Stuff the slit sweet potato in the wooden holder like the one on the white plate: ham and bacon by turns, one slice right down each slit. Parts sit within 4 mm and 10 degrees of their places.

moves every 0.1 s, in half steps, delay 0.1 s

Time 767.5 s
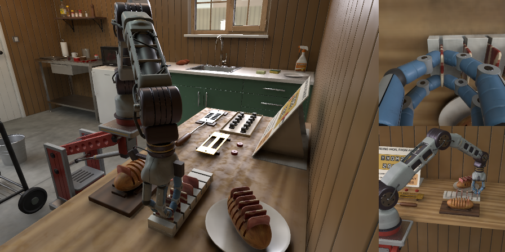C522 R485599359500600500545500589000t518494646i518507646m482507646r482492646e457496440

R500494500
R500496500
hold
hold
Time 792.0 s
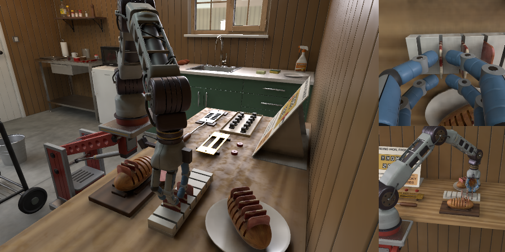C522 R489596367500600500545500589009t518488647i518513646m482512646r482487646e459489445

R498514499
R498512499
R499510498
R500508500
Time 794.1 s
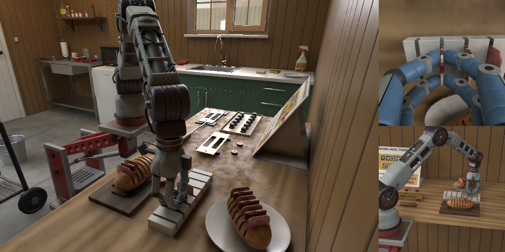C522 R489600367500600500545500589000t518493647i518509646m482508646r482492646e459491444

R500488500
R500486500
R500480500
R500476500
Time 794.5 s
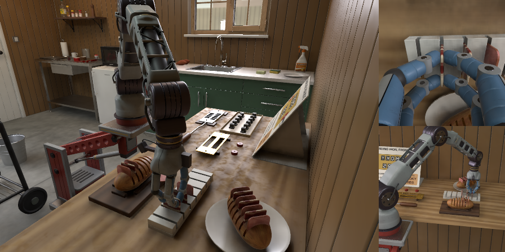C522 R489598367500600500545500589000t518493647i518509646m482508646r482492646e459490445

R502470499
R501468498
R500462500
R496456501
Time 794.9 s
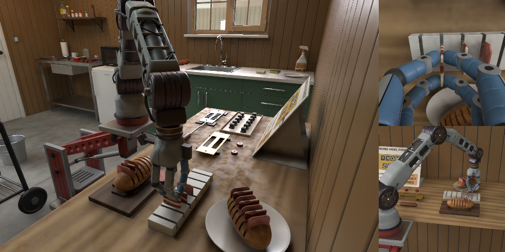C522 R489592367500600500545500589000t518493647i518509646m482508646r482492646e458488446

R495452504
R493452504
R489452512
R481458520
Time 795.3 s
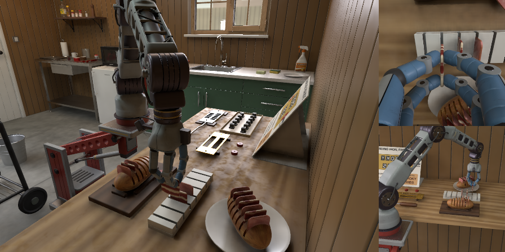C522 R488583367500600500545500589000t518493647i518509646m482508646r482492646e457484449

R474470531
R469482536
R468490541
R466496541
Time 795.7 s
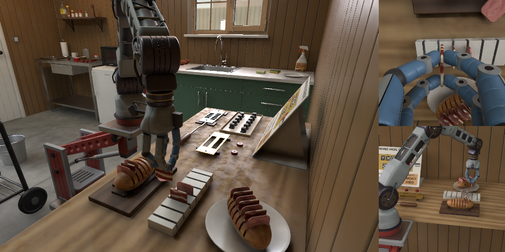C522 R483576373500600500545500589000t518493647i518509646m482508646r482492646e453477455

R467500543
R466502541
R466500541
R464500540
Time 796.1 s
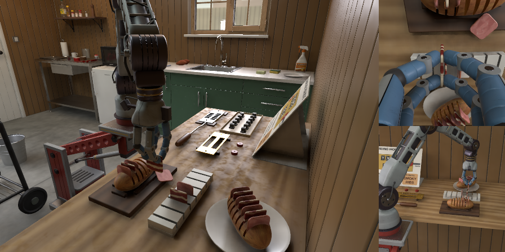C522 R476576382500600500545500589000t518493647i518509646m482508646r482492646e449471462

R466502539
R468502539
R468500539
R466500541
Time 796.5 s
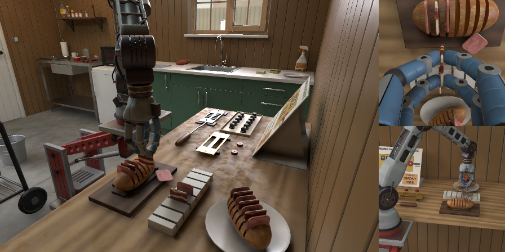C522 R469576390500600500545500589000t518493647i518509646m482508646r482492646e445466468

R468500541
R471500538
R474502533
R477504528
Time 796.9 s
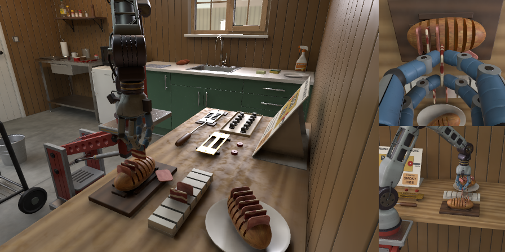C522 R462576398500600500545500589000t518493647i518509646m482508646r482492646e442462475

R485510519
R492516509
R497520503
R498518501
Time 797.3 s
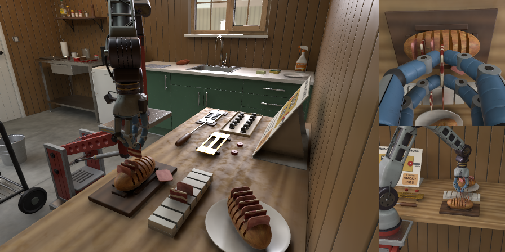C522 R459578402500600500545500589000t518493647i518509646m482508646r482492646e440460477

R500512500
R500508500
hold
hold
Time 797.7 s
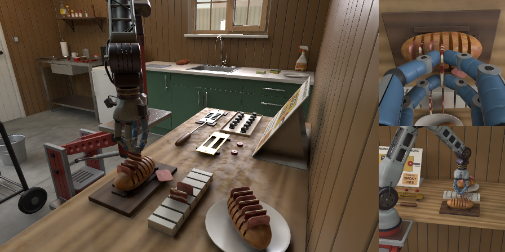C522 R459581402500600500545500589000t518493647i518509646m482508646r482492646e440461476

hold
R499502498
R499502496
R499504498
R502506499
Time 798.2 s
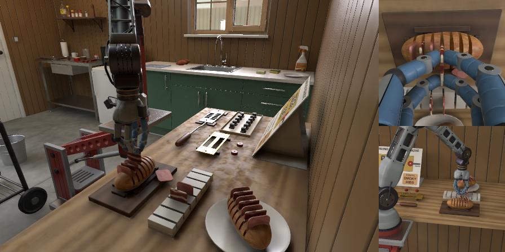C522 R459581402500600500545500589000t518493647i518509646m482508646r482492646e440461475

R502508501
R502508499
R500508500
R499510498
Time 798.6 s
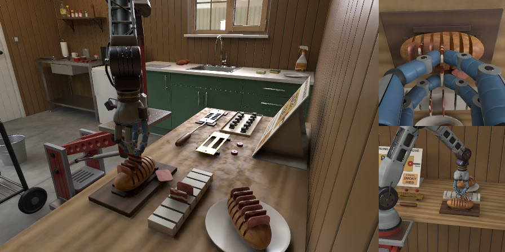C522 R459583402500600500545500589000t518493647i518509646m482508646r482492646e441462474

R498512501
R498512501
R501512502
R500512500
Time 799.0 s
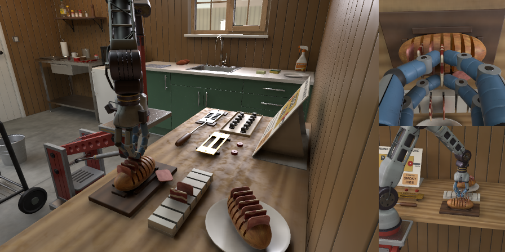C522 R459585402500600500545500589000t518493647i518509646m482508646r482492646e441462473

R500510500
R500508500
hold
hold
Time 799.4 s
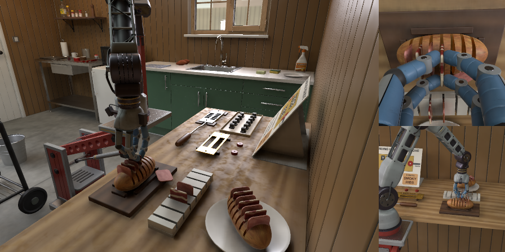C522 R459587402500600500545500589000t518493647i518509646m482508646r482492646e441463472

hold
Rt500505498i500493497m500494498r500507497
Rt500502499i500498499m500498499r500502499
Rt500499500i500501500m500501500r500499500
hold
R501500502t500499500i500501500r500499500
Rt500499500m500501500r500499500
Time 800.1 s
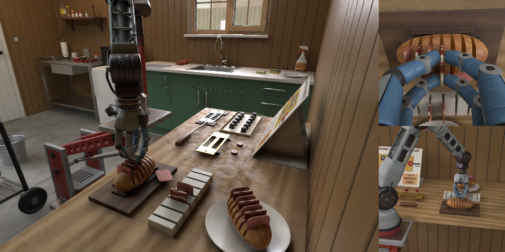C522 R459587402500600500545500589003t518491647i518510647m482509647r482490646e441463472

Rt500497500i500502500m500503500r500497500
Rr500498500
Rm500502500
hold
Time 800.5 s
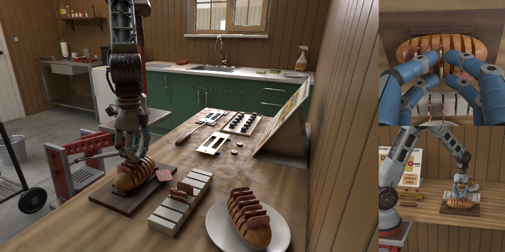C522 R459587402500600500545500589008t518488647i518512647m482512647r482488647e441463472

hold
R502498499
R502496499
R500490500
R500488500
R500486500
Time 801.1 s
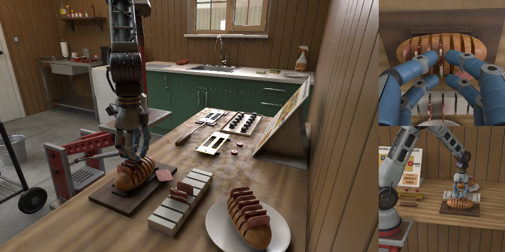C522 R459586402500600500545500589008t518488647i518512647m482512647r482488647e441463473

R502486499
R500488500
R502494499
hold
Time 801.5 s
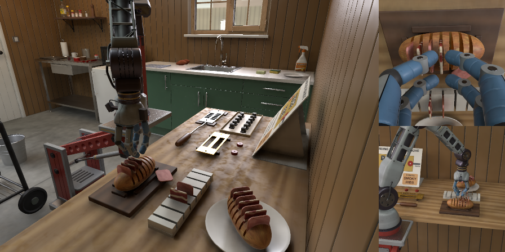C522 R459583402500600500545500589008t518488647i518512647m482512647r482488647e441462474

hold
hold
R503498497
R511498495
R520500490
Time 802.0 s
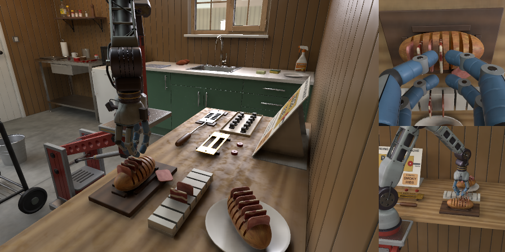C522 R459583402500600500545500589008t518488647i518512647m482512647r482488647e441462474

R527500486
R536498481
R543498477
R554500472
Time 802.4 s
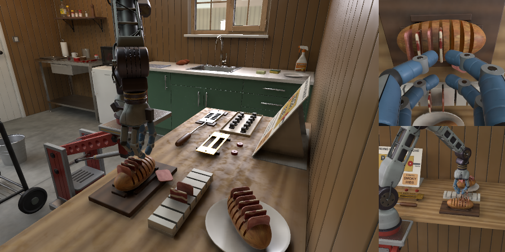C522 R465583399500600500545500589008t518488647i518512647m482512647r482488647e444463472

R562498469
R568498470
R568496470
R566498468
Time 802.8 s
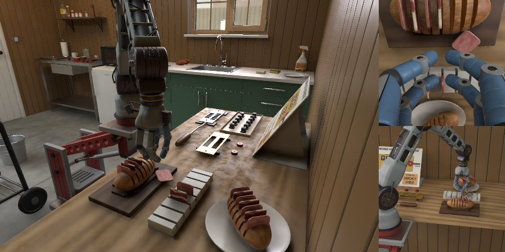C522 R477582393500600500545500589008t518488647i518512647m482512647r482488647e450468467

R564498469
R562506469
R558518470
R539534478
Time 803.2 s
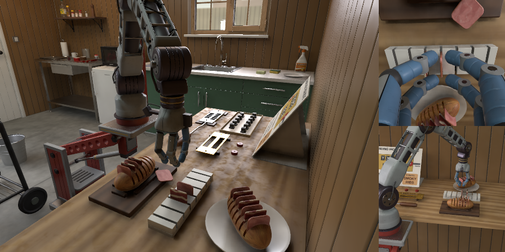C522 R491582387500600500545500589008t518488647i518512647m482512647r482488647e457473462

R521544487
R508544493
R503538495
R499528498
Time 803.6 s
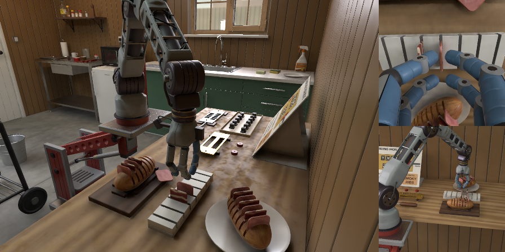C522 R497590383500600500545500589008t518488647i518512647m482512647r482488647e461479456

R501518498
R502508499
hold
hold
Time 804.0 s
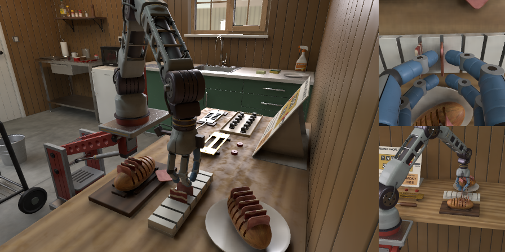C522 R497594383500600500545500589008t518488647i518512647m482512647r482488647e462481455

hold
R500502500
R500506500
R500510500
R500512500
